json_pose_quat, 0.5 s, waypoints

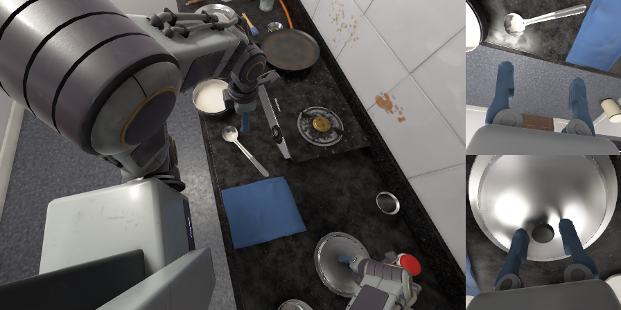R 523 -157 47, -1 0 -100, 50 -86 0, 39. L 261 327 312, 0 0 -100, 0 -100 0, 72. Base. Camera 173 54 740, 8 35 -93, 97 -23 0
{"right": {"position": [0.523, -0.157, 0.047], "rotation": [0.001, -0.965, -0.261, 0.004], "gripper": 0.039}, "left": {"position": [0.261, 0.327, 0.312], "rotation": [0.000, -1.000, 0.000, 0.000], "gripper": 0.072}, "base": [0.000, 0.000, 0.000]}

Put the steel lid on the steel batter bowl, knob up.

{"right": {"position": [0.523, -0.157, 0.040], "rotation": [0.000, -0.965, -0.261, 0.002], "gripper": 0.000}, "base": [0.000, 0.001, 0.000]}
